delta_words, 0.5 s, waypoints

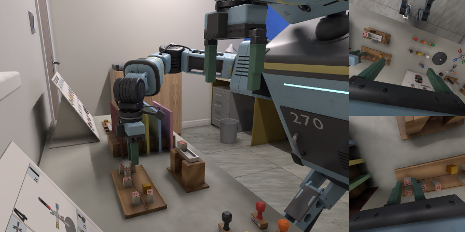R -125 313 672, 0 100 0, 39 0 -92, 27. L 103 52 456, 0 100 0, 46 0 -89, 110. Base. Camera 365, 0 26 97, 100 1 0

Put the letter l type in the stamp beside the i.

R right 1 down 13 near 3 cw 1 close 1 L right 0
